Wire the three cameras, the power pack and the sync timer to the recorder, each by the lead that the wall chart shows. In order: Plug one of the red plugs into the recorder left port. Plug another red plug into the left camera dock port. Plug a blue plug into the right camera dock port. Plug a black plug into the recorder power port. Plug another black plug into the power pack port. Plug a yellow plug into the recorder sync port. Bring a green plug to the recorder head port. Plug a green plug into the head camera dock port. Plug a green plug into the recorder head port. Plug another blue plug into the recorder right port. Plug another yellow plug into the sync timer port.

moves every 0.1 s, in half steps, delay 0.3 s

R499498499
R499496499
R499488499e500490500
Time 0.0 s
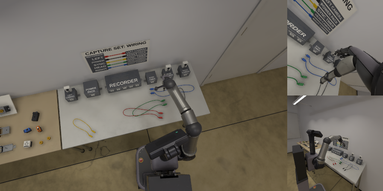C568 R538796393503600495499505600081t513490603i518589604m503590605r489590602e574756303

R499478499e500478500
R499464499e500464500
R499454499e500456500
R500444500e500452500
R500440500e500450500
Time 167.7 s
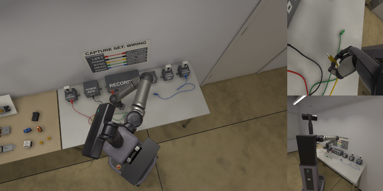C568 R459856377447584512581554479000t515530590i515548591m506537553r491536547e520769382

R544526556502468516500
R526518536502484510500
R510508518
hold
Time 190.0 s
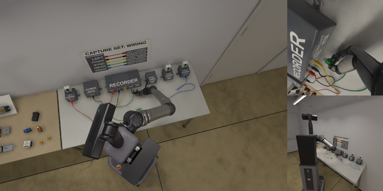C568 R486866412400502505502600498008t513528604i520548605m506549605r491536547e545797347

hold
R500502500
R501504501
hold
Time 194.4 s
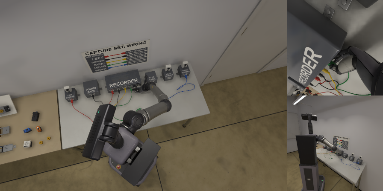C568 R485867418400502504502600497005t511529604i525545605m506548605r491536547e542799352

hold
hold
hold
R500500500t504518494i500492497m498492496
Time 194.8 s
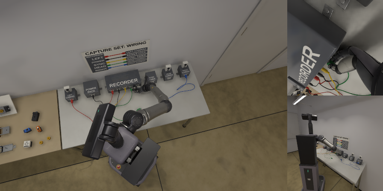C568 R485867418400502505502600498006t513528604i518547605m507547605r491536547e542799351

R500498500t499500500i501500500m500500501
R501498496t500499500i500501500m501502500
R501496490t500498500i499503500m501503500
Rt500498499i499503500m500503499
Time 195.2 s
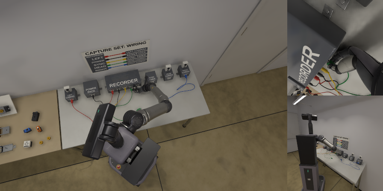C568 R485867418400502505502600498008t513527605i518547605m506547605r491536547e542799351

R500498492m500503500
Rm500503500
Ri500501500
Rm501503500
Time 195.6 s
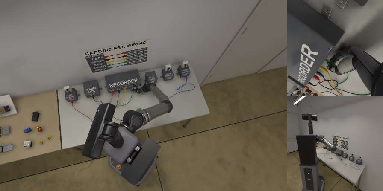C568 R485866416400502505502600498013t513524604i517550605m506550605r491536547e543799350

hold
Rm501504500
hold
Rm500504501
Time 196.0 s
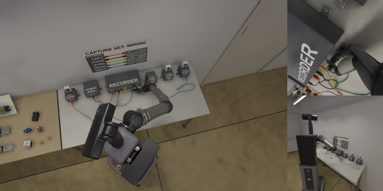C568 R485866416400502505502600498014t513524604i518551605m507550604r491536547e543798350

Ri501501500m499504502r500499504
R497504497500510500500t500504500i502500500m498501501r500498508
R491504495500522500500t500508499i501497499m498498499r500499505
R487502490500530500500t500501501i501501500m499503501r500499504e516492477
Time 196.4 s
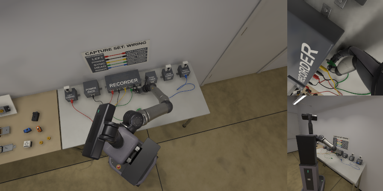C568 R485866416400502505502600498014t513524604i518551605m507551605r492536548e543798350

R484500490501532501500i501502500m500506501e515490481
R487500493501524501500m500507502
Rm500506501r500500501
Rm500506501
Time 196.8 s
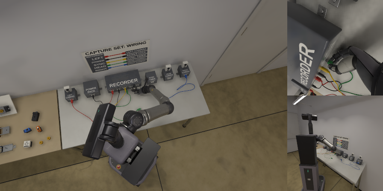C568 R484866415402502520502600498011t513527604i520552605m505550605r492534555e546797347

Rm500506501
R497504497499500501500
Rm500507501
hold
Rt500503500i500499501m500504502
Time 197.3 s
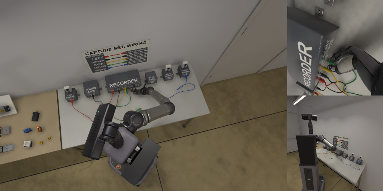C568 R484866415403502525502600498013t513526605i520553605m505551605r492534555e547796346

R497504497t500503499i500499500m500501500
Rt501512496i499495498m500495498r500500499
Rt502522492i498489496m499490496r500500497
Rt503525488i498488495m499489495
Rt502517491r500500498
Rt502511494i499492497m500495497r500500498
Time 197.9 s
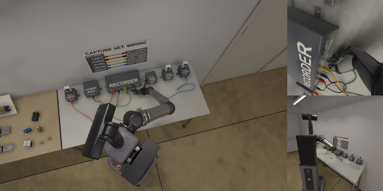C568 R484866415403502525502600498002t513534602i519549604m505548603r492534555e546796346

Rt499487505i501503502m501506503r500500503
hold
Ri500501501
hold
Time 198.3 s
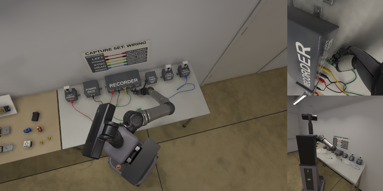C568 R484866415403502525501600498000t514541600i520547604m505544602r492534553e546797346

Rm500501501
Rm500501501
hold
R499500501500494500500t500505500i500495500m500495500
R506498508500474500500
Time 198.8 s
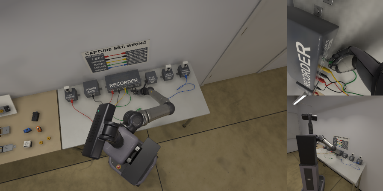C568 R484866415403502525501600498006t513530604i520549605m505548605r492534556e546797346

R510496518500460500500t500505500i500494500m500495500
R506492525500466500500t500502499i500498499m500499499
R501492525t501511496i498494497m500495497r500500499
R496492518t502522490i496488494m499489494r500500497
R496494510t505531482i496485492m498485491
